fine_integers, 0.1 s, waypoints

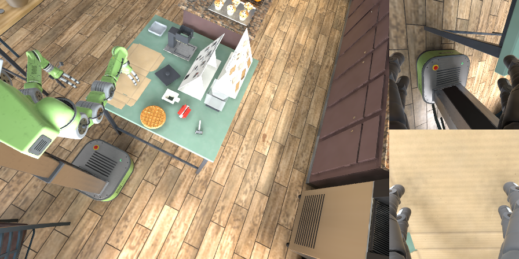R 634 -9 789, 0 -1 -100, -1 100 -1, 126, tips 18 -74 147, 18 74 147, -18 74 147, -18 -74 147. L 400 316 764, 6 -53 -85, 8 -84 53, 126, tips 18 74 147, 18 -74 147, -18 -74 147, -18 74 147. Base. Camera -22 -723 2064, 38 7 -92, 43 -89 11
63395,-886,78887,133,-31390,88,12610,1842,-7387,14666,1842,7366,14673,-1842,7365,14673,-1842,-7370,14671,39951,31572,76398,25814,1312,427,12610,1842,7400,14658,1842,-7406,14655,-1842,-7406,14655,-1842,7407,14654,0,0,0

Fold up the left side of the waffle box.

63330,-876,78485,270,-31378,-33,12610,1842,-7381,14669,1842,7362,14675,-1842,7362,14675,-1842,-7362,14675,39971,31597,76380,25840,1293,423,12610,1842,7400,14657,1842,-7405,14655,-1842,-7405,14655,-1842,7408,14654,4,46,0
